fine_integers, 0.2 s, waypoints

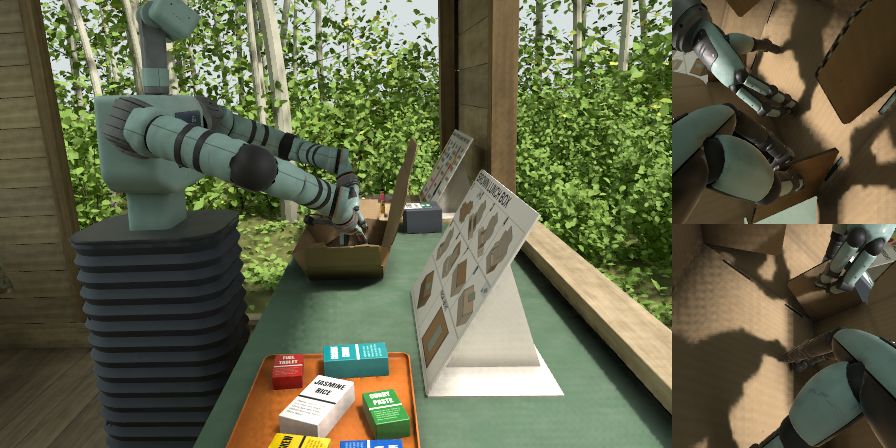R 484 -15 13, 2 3 -100, 42 91 3, 81, tips 13 -9 102, 18 89 104, 4 89 105. L 508 122 64, 38 17 -91, -10 98 14, 0, tips 11 -34 104, 17 -44 105, 4 -44 104. Base. Camera 556 -1359 434, -8 97 -24, 100 7 -6
48391,-1544,1289,6789,30562,465,8060,1269,-892,10195,1775,8916,10421,382,8924,10522,50752,12210,6360,-956,27297,2255,0,1134,-3433,10402,1691,-4403,10459,432,-4448,10420,0,0,0

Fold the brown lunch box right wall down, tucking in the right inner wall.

48280,-1977,33,6810,30680,33,7039,1007,-563,10231,1781,8939,10434,302,7313,10808,49940,12213,5448,-964,27240,2230,0,1674,-6188,8933,1638,-2761,9615,424,-3509,9992,-3,8,1
